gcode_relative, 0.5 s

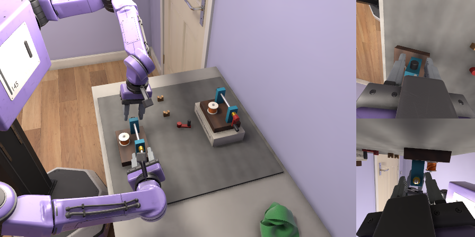R 509 -143 78, -26 91 -32, -90 -35 -26, 40. L 450 15 90, -16 -6 -98, 92 36 -17, 42. Base. Camera 635 -656 790, -3 69 -72, 100 8 3

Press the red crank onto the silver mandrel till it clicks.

T1 G91 G1 X39.2 Y20.3 Z14.8 A-22.9 B-25.7 C1.3 S39.8
T2 G91 G1 X5.1 Y64.4 Z47.2
